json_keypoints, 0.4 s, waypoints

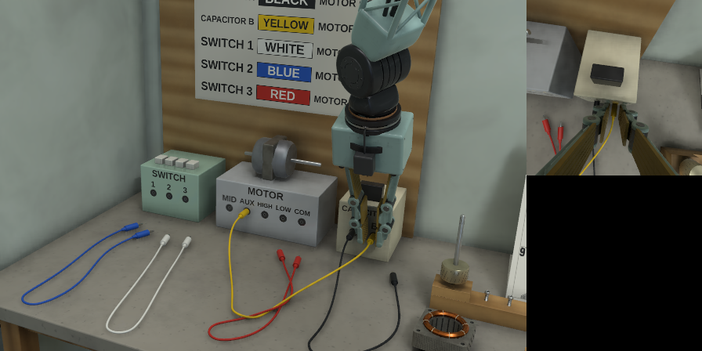R 443 -710 71, -1 -30 -95, -100 1 0, 21. Camera 235 326 545, 36 -87 -34, -92 -39 3
{"arm": {"points": [443.6, -674.3, 185.3, 463.6, -710.5, 70.8, 422.3, -710.2, 70.9]}}

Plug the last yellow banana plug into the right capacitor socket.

{"arm": {"points": [443.6, -672.2, 188.6, 465.0, -708.9, 74.3, 421.1, -708.7, 74.4]}}
